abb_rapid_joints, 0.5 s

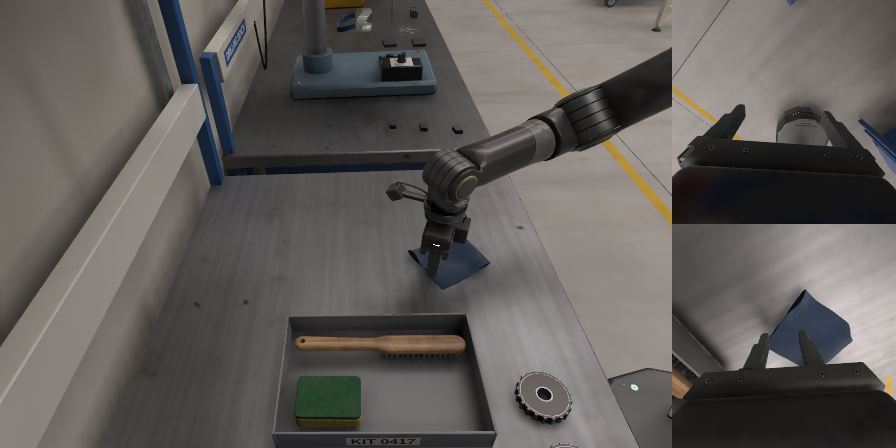R joints 21 45 64 36 -95 52, 482 -569 942, -8 -8 -99, -90 -41 11, 42. L joints 44 9 54 10 -97 5, 641 234 950, 0 0 -100, 0 -100 0, 110. Torso joints 879. Camera 1010 -242 1547, -50 -57 -65, -72 69 -5
T_ROB_R: MoveAbsJ [21.1,44.6,64.3,36.2,-95.1,52.3], vmax, fine, tool0;
T_ROB_R: g_MoveTo 41.8;
T_ROB_L: MoveAbsJ [43.8,8.5,54.1,10.1,-96.8,5.4], vmax, fine, tool0;
T_ROB_L: g_MoveTo 110.0;
Set_torso [879.4];

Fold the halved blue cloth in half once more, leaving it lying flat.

T_ROB_R: MoveAbsJ [20.2,46.7,63.2,41.4,-92.9,71.8], vmax, fine, tool0;
